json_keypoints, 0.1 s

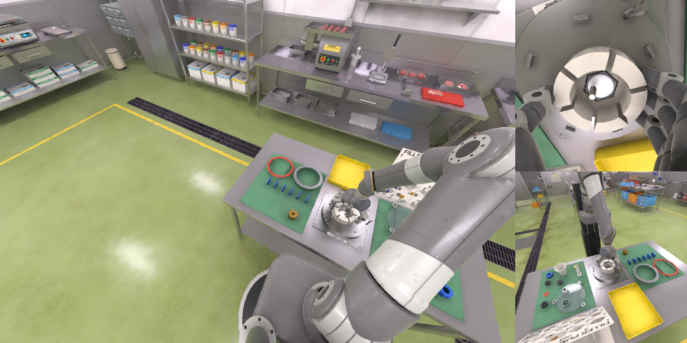R 540 -75 73, 0 0 -100, 43 91 0, 113, tips 0 -70 176, 30 59 178, 0 66 179, -30 57 178. Base. Camera 8 187 910, 55 25 -80, 41 -91 0
{"arm": {"points": [540.1, -74.3, 193.4, 512.2, -134.6, 73.5, 568.6, -14.5, 73.4], "thumb": [0.0, -69.8, 175.6], "index": [30.3, 59.1, 178.0], "middle": [0.0, 66.2, 178.6], "ring": [-30.3, 57.5, 178.2]}, "base": [0.0, 0.0, 0.000]}

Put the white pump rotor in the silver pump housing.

{"arm": {"points": [539.2, -74.1, 193.1, 510.1, -136.4, 73.2, 568.4, -12.3, 72.9], "thumb": [0.0, -72.1, 175.6], "index": [30.3, 62.6, 178.0], "middle": [0.0, 69.6, 178.5], "ring": [-30.3, 61.0, 178.2]}, "base": [0.0, 0.0, -0.001]}
